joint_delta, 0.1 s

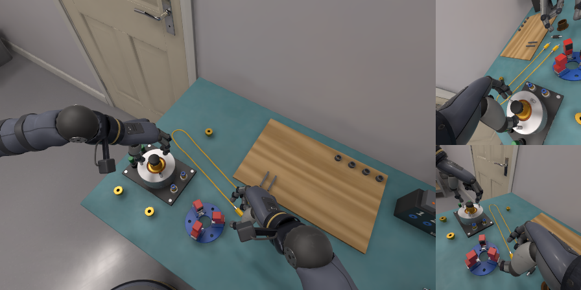R joints 83 87 -88 121 96 -42 28, 457 -273 121, -9 46 -88, 98 19 0, 27, tips 15 18 124, 15 76 125, 6 44 74, -10 40 66, -22 39 59. L joints 78 24 -76 96 66 -65 23, 561 -27 114, 2 -1 -100, -66 75 -2, 46, tips 14 -15 124, 24 -77 125, 6 -76 125, -10 -41 63, -22 -40 56. Torso joints 661. Camera 283 -260 703, 51 10 -86, 23 -97 2

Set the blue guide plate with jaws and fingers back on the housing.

R500500500500500500500499t500500500i500500500m500500500r500500500l500500500 L519498513500520479498499t501499501i500500500m500499500r500500502l501502502
